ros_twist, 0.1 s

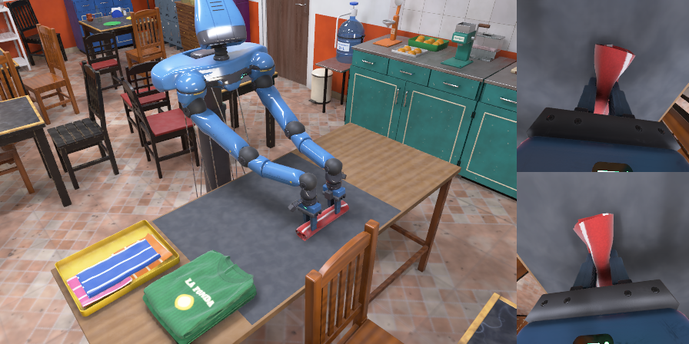R 745 -106 827, 12 0 -99, -99 0 -12, 27. L 745 55 828, 12 0 -99, 99 0 12, 26. Base. Camera 1590 -1090 1981, -64 53 -56, 66 75 -3

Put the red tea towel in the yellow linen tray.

right_twist: {linear: {x: -0.002, y: -0.003, z: 0.017}, angular: {x: 0.00, y: 0.00, z: 0.00}}
right_gripper: {position: 0.024}
left_twist: {linear: {x: -0.003, y: -0.002, z: 0.015}, angular: {x: 0.00, y: 0.00, z: 0.00}}
left_gripper: {position: 0.023}
cmd_vel: {linear: {x: 0.000, y: 0.000}, angular: {z: 0.00}}
